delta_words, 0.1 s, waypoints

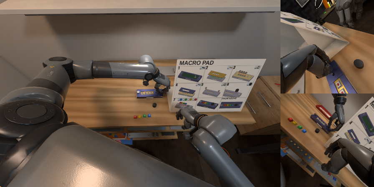R 213 542 188, 1 100 -5, -16 5 99, 31, tips 17 23 123, 26 71 125, 6 71 125, -13 40 67. L 131 554 393, 0 100 0, -100 0 7, 13, tips 17 -32 123, 25 -62 124, 6 -61 124, -13 -41 63. Head 22 56. Camera 596, 0 83 56, 100 0 0

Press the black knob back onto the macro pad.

R right 0 cw 1 close 1t500501500i500500500m500500500r500500500 L up 2 close 1t500499500i500500500m500501500r500500503 E498500
